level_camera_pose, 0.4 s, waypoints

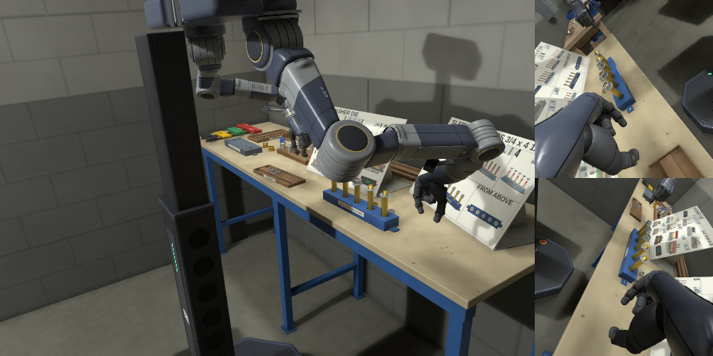R 364 451 856, 0 100 0, -36 0 93, 23, tips 16 20 124, 15 73 125, 7 43 74, -10 41 66, -21 39 60. L 89 448 1439, 0 100 0, -47 0 88, 24, tips 16 -20 124, 15 -73 126, 7 -43 74, -10 -40 66, -21 -39 59. Base. Camera 595, -3 35 93, 100 8 0
R591613464500600500464500593023t500500500i500500500m500500500r500500500l500500500 L522612610500600500453500588024t500500500i500500500m500500500r500500500l500500500 B500500500

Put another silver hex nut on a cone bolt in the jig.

R591613464500600500464501593022 L510624628500600500418500557024
